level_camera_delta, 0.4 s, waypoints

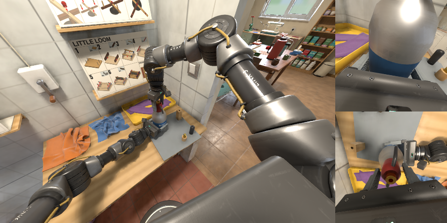R -55 448 499, 0 100 0, -55 0 -84, 61. L -47 603 509, 64 17 75, 76 0 -65, 92. Base. Head -22 45. Camera 668, 0 70 71, 100 0 0

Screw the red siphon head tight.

R500500501500500500496 L500501501500500500488 B500500500 E499500
